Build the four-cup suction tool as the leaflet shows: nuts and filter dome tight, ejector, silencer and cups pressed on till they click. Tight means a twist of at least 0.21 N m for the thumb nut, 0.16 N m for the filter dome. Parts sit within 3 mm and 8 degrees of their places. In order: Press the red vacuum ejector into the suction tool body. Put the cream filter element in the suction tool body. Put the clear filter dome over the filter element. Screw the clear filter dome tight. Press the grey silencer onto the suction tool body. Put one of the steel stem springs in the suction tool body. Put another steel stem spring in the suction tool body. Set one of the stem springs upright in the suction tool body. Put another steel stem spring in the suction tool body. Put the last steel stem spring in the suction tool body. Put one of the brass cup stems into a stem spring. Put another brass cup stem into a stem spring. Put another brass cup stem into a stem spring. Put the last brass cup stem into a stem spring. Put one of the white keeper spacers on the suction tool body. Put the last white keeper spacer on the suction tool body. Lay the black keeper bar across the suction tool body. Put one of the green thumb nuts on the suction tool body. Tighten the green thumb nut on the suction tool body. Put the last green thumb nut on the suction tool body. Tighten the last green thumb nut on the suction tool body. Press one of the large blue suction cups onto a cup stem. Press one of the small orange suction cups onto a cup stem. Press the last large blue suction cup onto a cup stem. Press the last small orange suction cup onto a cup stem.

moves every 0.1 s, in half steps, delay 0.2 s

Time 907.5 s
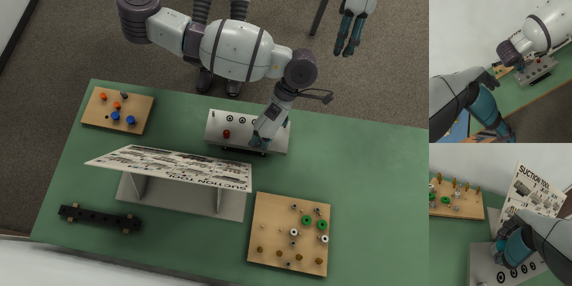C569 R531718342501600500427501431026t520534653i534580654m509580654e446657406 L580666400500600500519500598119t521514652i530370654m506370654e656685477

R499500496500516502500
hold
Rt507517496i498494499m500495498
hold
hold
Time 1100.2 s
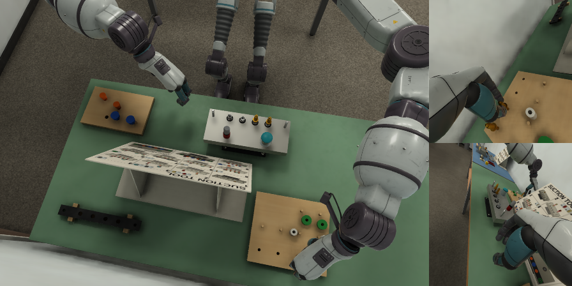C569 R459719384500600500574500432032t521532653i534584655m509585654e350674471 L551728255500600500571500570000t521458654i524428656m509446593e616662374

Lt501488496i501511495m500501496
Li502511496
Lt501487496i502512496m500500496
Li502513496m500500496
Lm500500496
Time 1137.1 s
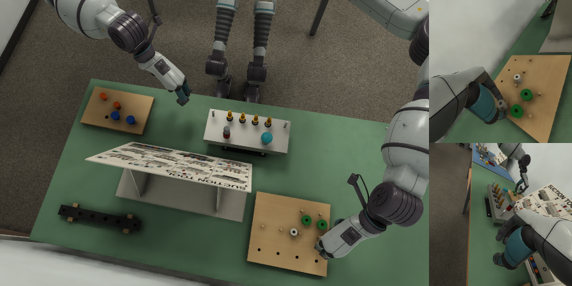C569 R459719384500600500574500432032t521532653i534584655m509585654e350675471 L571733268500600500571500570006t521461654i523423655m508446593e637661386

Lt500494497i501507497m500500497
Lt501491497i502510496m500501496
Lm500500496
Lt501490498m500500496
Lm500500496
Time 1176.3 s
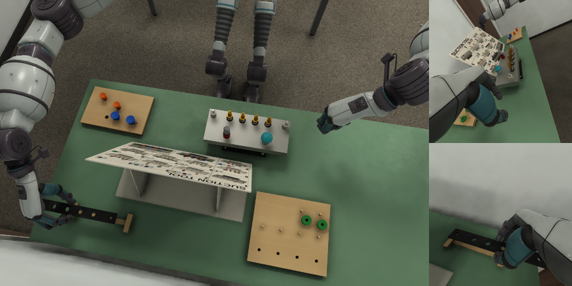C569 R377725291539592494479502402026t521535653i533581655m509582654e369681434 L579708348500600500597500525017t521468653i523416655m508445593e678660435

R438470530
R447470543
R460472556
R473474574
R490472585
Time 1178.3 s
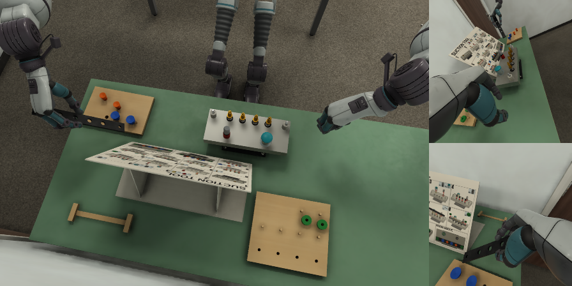C569 R391704357539592493479502402015t520541652i535584656m508568649e346673497 L579708348500600500597500525017t521468653i523416655m508445593e678660435

R597494527
R598496524e501492484
R600498522
R599498518
R598496514
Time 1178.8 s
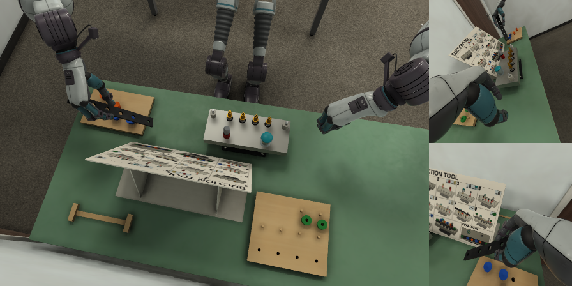C569 R415703364539592493479502402015t521541652i534584656m508568649e346672494 L579708348500600500597500525017t521468653i523416655m508445593e678660435

R599498508
R600498504
R600500500e513496430
R597500496e517492426
R599498494e519492419
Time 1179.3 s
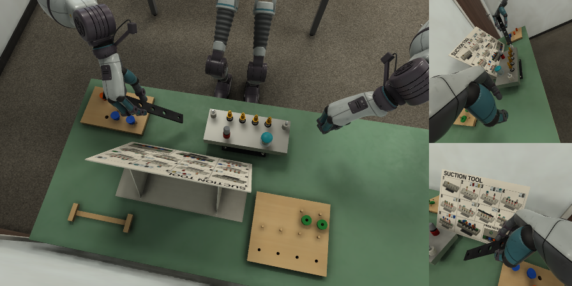C569 R440703366539592494479502402015t521541652i534584656m508568649e348672481 L579708348500600500597500525017t521468653i523416655m508445593e678660435

R599498494
R601498495
R599496496
R603502495t507521492i498483494m500495498e540496407
R613504493t499516493i500496499m501492497e545496406
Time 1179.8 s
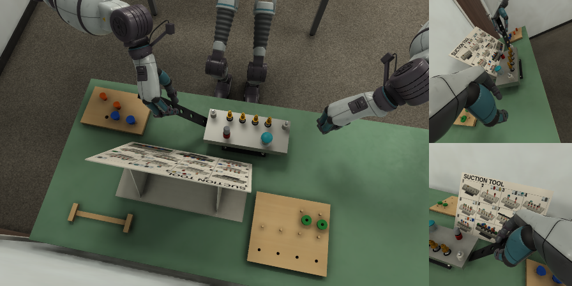C569 R463703364537593494478502402000t525551650i531566651m507573652e354671459 L579708348500600500597500525017t521468653i523416655m508445593e678660435

R627504492i500495499m503489496e550502407
R639506490t499514494e550512411
R643510491m507476491e552520419
R606506492t502512495i499491497m500494498e547516434
R581500499t499487505i501505502m501507504e548508440
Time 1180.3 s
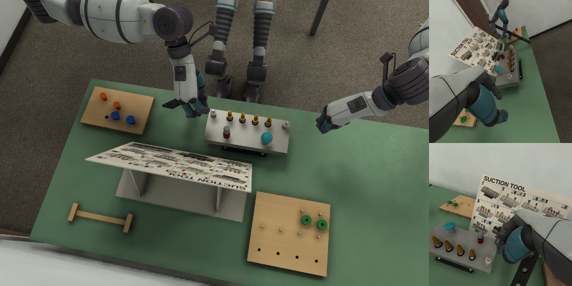C569 R491703362534594494479501402000t523557648i533569652m508567650e369668432 L580709348500600500597500526017t521468653i523416655m508445593e679660436

R567502500t499490505i501502502m501504504e545506447
R559504499t499492505i501500502m501502504e541504456
R552504494t499499502e534502463
R540510497t500503501i500495500m500496501e529504470
R532514496t500504500i500494500m500495500
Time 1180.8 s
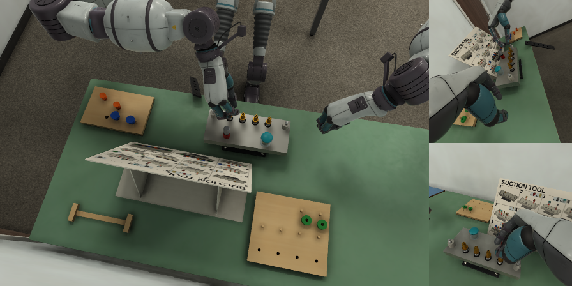C569 R508703361539592494479502402002t521548653i534570655m509570655e380669420 L579708348500600500597500525017t521468653i523416655m508445593e678660435

R528512497t500504499i499497499m500497499
R524514496t502516494i498492497m499492496
R516514497t503526490i497488495m498488494
R508514499t504528488i497486495m498487494
Rm499488494
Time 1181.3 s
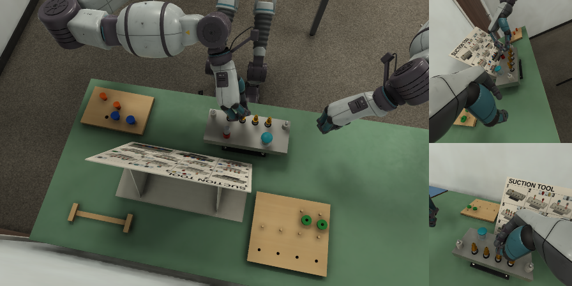C569 R514707361539592494480502402000t521554652i533565654m509565653e386671414 L579708348500600500597500525017t521468653i523416655m508445593e678660435

hold
Rt503523490i497488495m500490495
Rt503521491i497489495m499491495
Rt502520492m499491496
Rt502519492i497490496
Rt503521491i497489495m499491495
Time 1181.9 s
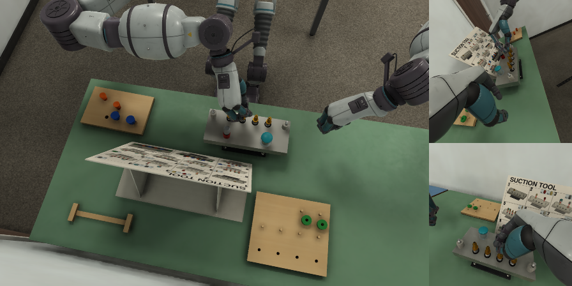C569 R515708361539592494479502402000t522555652i534564654m508563653e386671414 L579708348500600500597500525017t521468653i523416655m508445593e678660435

Rt502517493i497491496m500493496
Rt502516493
Rt502519492i496490496m500492496
Ri497490496
Rt502520491i497489495m498491495
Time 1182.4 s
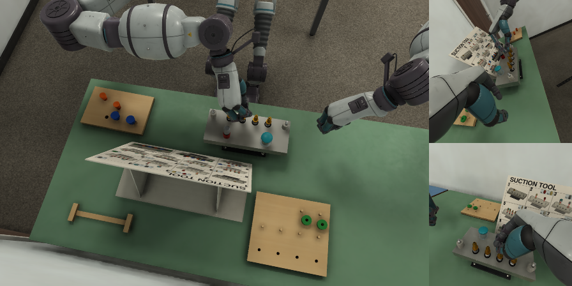C569 R515708361539592494479502402000t522555652i534564654m509564654e386671414 L579708348500600500597500525017t521468653i523416655m508445593e678660435

Rt502519492i497489496m499491496
Rt502520491m499491495
Rt503523490i497488495m499490495
Rt502517493i498490496m499492496
hold
Rt502518493i497490496
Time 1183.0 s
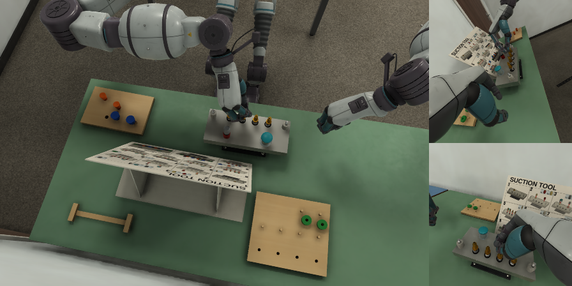C569 R515708361539592494479502402000t522556652i533564655m508563654e386671414 L579708348500600500597500525017t521468653i523416655m508445593e678660435

Rt502517493i497491496
Rt502516494m499493497
Rt502514495i498492497m499494497
Rt502516493i498491496m499493496
Rt502515494
hold
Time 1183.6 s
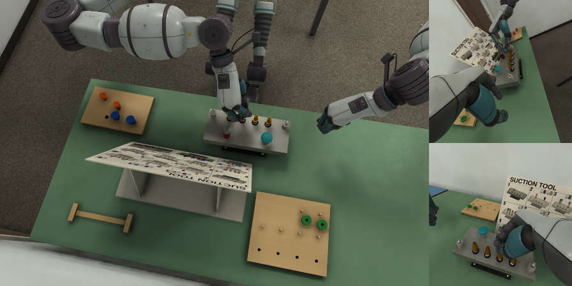C569 R515708361539592494479502402000t522555652i534565655m509563654e386671414 L579708348500600500597500525017t521468653i523416655m508445593e678660435

Rt502520491i497489495m499491495
hold
Rt502521491i497488495
Rt503523490i497487495m499489495
hold
Rt503521491i497488495m499491495
Rt501514495i498492497m499494497
Rt501513495
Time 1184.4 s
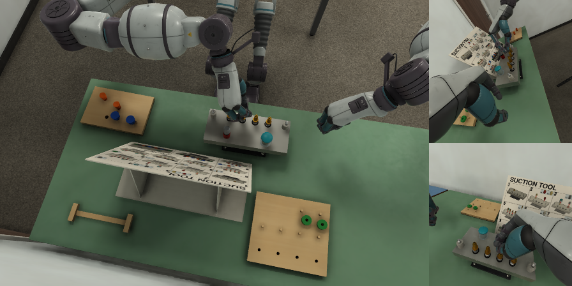C569 R515708361539592494479502402000t522556652i534564654m509563654e386671414 L579708348500600500597500525017t521468653i523416655m508445593e678660435

Rt502514495i497492497m500494497
Rt501513495i497492497m500495497
Rt501512495
Rt501511495i498493497
Rt501513495i498492497
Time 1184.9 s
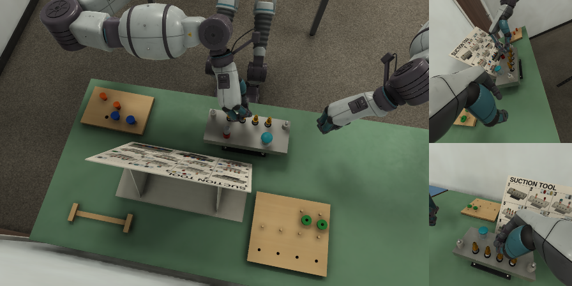C569 R515708361539592494479502402000t522555652i534565655m509563654e386671414 L579708348500600500597500525017t521468653i523416655m508445593e678660435

Rt502517493i498490496m499492496
Rt503522491i497488495m499490495
Rt502519492i497489495m499491495
Rt502517493i497490496m500492496
Rt502516493m500493496
Rt502517493m500492496
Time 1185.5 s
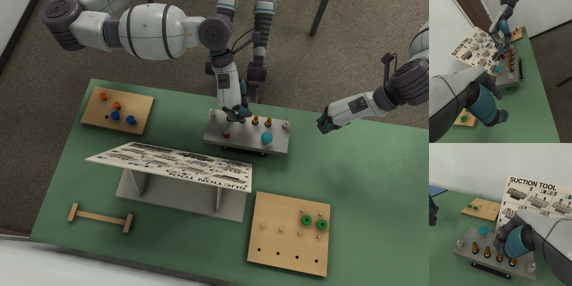C569 R515708361539592494479502402000t522556652i534564654m508563653e386671414 L579708348500600500597500525017t521468653i523416655m508445593e678660435

Rt501514494i497491496m499493496
Rm499493497
hold
Rt502519492i497489496m499491496
Rm499491495
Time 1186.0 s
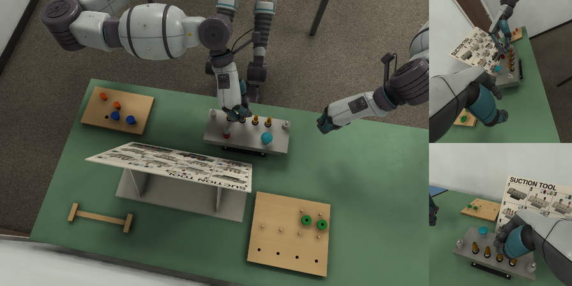C569 R515708361539592494479502402000t522555652i534565654m509563654e386671414 L579708348500600500597500525017t521468653i523416655m508445593e678660435

Rt502518493m499492496
Rt501514495i498491497m499494497
Rt501513495i498492497m499495497
Rt501508497i498494498m499497498
hold
Rt501510496i498493497m500496498
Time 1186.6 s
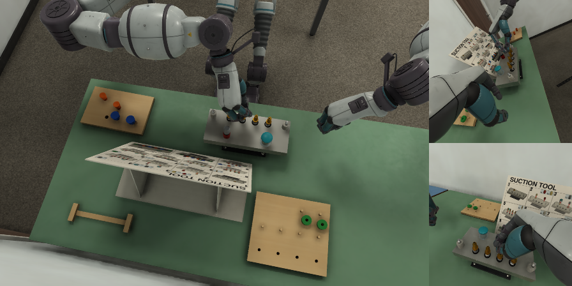C569 R515708361539592494479502402000t522555652i534564655m509563654e386671414 L579708348500600500597500525017t521468653i523416655m508445593e678660435

Rt501512495m500495497
Rt501513495i498492496m500494497
Rt502516494i498491496m499493496
Rt502519493i497489496m499492496
Rt502520492i497488496m499491496
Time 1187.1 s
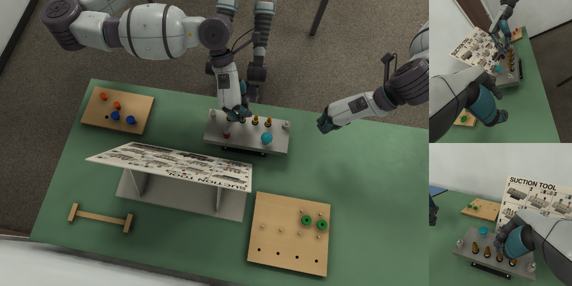C569 R515708361539592494479502402000t522555652i534565654m509563654e386671414 L579708348500600500597500525017t521468653i523416655m508445593e678660435

Rt501515494i497491496m499493496
Rt500506497i498494497m500497498
Rt500505498i498495498m500497499
Rt502515494i497490497m500493497
Rt502521491i497488495m499490495
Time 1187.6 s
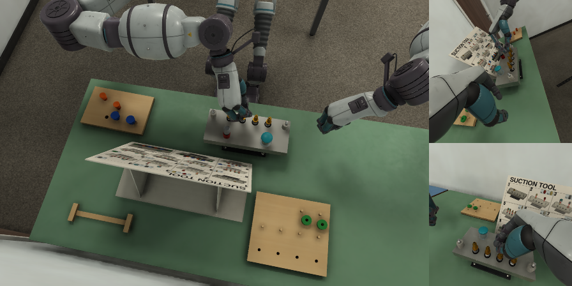C569 R515708361539592494479502402000t522555652i534565655m509563654e386671414 L579708348500600500597500525017t521468653i523416655m508445593e678660435

Rt501513495i498492497m499494497
Rt500508497i498494497m499497498
Rt501511496i498493497m499495497
Rt501513495i498492497m500494497
Rt502517493i497490496m500492496
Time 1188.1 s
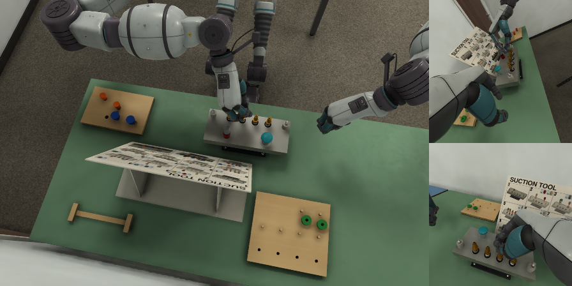C569 R515708361539592494479502402000t522556652i534565655m508563654e386671414 L579708348500600500597500525017t521468653i523416655m508445593e678660435

Rt502516493m500493496
Rt501512495i497492497m499494497
Rt501513495i498491497
Rt501516494i497490496m499493496
hold
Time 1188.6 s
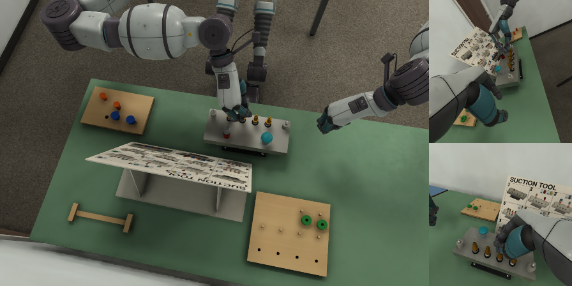C569 R515708361539592494479502402000t522556652i534565655m508563654e386671414 L579708348500600500597500525017t521468653i523416655m508445593e678660435

Rt501513495i497491496m500494497
Rt501512496i498492497
hold
Rt501511496m499495498
Rt500506497i499494497m499497498
Rt500505498i499494498m500497499
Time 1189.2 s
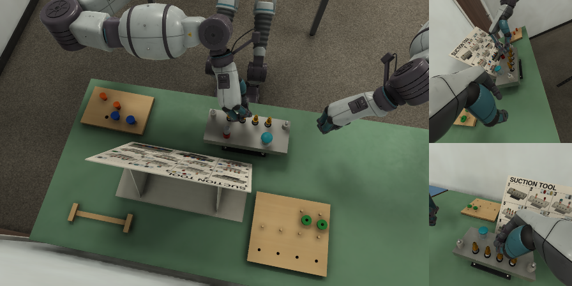C569 R515708361539592494479502402000t522556652i534565655m509563654e386671414 L579708348500600500597500525017t521468653i523416655m508445593e678660435

Rt501509496i498493497m500495497
Rt502517493i497489496m499492496
Rt501513495i497491497m499494497
Rt501516493i497490496m499492496
Rt501515494m500493496
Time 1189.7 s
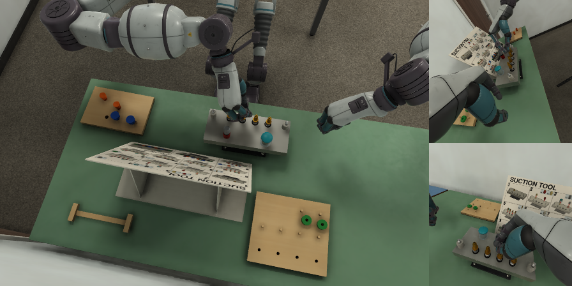C569 R515708361539592494479502402000t522556652i534565655m508563654e386671414 L579708348500600500597500525017t521468653i523416655m508445593e678660435

Rt501514495m500494497
Rt502515494m500493496
Rt501514495i498491497m500494497
Rt501510496i498493497m500495498
Rt500509496m499496498
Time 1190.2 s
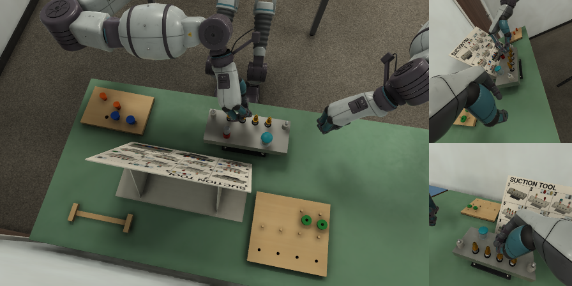C569 R515708361539592494479502402000t522556652i534565655m509562653e386671414 L579708348500600500597500525017t521468653i523416655m508445593e678660435

Rt500506498i498494498m499497499
Rt500511496i498492497m499495497
Rt501516494i497490496m499493496
Rt501510496i498493497m500495497
hold
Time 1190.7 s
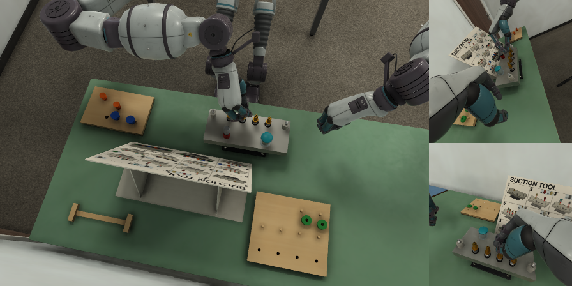C569 R515708361539592494479502402000t522556652i535565655m508563654e386671414 L579708348500600500597500525017t521468653i523416655m508445593e678660435

Rt501511496i497492497
Rt501514495i497491497m499494497
Ri497491496
Rt500510496i498492497m499496498
Rt501509497i498493497m500496498
